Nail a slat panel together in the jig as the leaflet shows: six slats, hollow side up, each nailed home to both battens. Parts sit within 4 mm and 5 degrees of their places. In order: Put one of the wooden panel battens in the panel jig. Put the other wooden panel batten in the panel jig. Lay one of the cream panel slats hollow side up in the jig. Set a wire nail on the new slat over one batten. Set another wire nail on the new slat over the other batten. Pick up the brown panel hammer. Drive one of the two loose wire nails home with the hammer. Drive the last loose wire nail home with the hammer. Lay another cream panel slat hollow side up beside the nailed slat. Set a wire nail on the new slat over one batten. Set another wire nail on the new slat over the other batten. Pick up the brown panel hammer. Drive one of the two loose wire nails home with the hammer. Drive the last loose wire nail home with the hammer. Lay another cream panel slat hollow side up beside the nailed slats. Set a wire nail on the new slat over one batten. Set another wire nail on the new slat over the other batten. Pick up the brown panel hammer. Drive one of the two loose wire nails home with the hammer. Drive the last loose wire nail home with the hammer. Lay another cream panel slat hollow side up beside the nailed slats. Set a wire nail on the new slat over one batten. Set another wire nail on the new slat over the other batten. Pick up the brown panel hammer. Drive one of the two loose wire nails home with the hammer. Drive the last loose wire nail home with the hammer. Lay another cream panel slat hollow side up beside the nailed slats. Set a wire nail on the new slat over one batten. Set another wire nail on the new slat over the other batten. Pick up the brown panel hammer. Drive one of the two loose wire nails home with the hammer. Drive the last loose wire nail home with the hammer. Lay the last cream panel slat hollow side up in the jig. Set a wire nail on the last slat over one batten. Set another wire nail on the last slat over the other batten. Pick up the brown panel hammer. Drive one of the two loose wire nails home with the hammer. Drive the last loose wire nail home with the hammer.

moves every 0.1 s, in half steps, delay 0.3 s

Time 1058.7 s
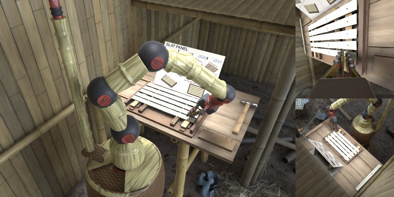C538 R558716494459580543568559456003e504601441

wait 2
R487522502501500501500
R486522501503500503500
R487522502504500504500
R487522502504500504500
R487522502
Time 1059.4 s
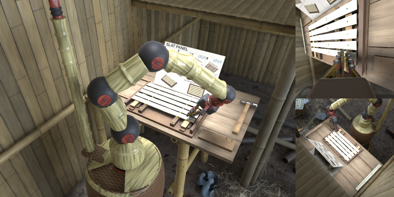C538 R558716494458580544568559457003e504601441

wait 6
R486526504
R486528504
hold
hold
R486528504
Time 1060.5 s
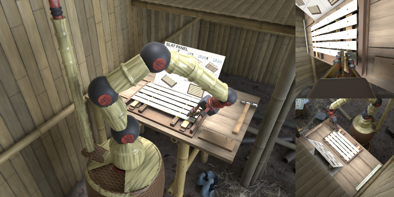C538 R558716493457577546567562458003e506602441

hold
hold
hold
hold
hold
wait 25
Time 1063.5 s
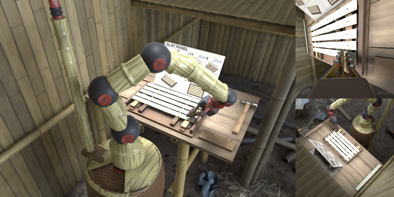C538 R558716494457577547567562459003e506602441

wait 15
R487520502
R489516501
R490512502
R490508502500498500500
R492506501
R492502501501500501500
hold
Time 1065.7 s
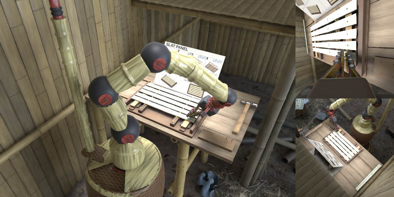C538 R558716493457577546566562458003e506602441

R493502502
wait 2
R494502500500500500500
R494500500500500500514
R494500500500500500506
hold
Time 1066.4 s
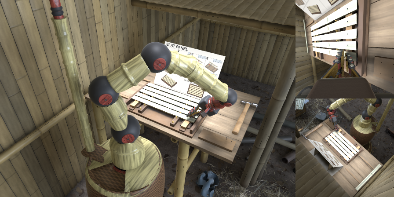C538 R558716493457577546567562459003e506602441

hold
hold
hold
hold
hold
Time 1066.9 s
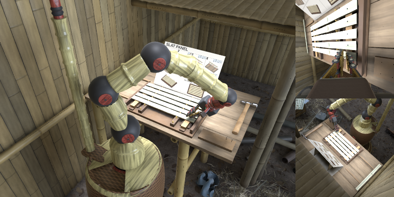C538 R558717494457577546567562459012e505602441

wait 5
R497498500
hold
hold
hold
R502486494
R506470490
R512452487
R516442488499500499530
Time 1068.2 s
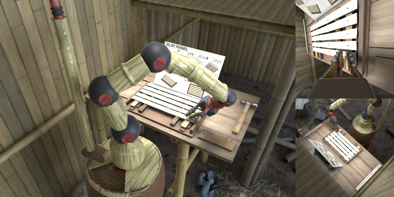C538 R558717494457577546567562459012e506602441

R531452498490500491500
R545472510479498481500
R554488521474498475500
R557496523473500473500
R558498522473500473500
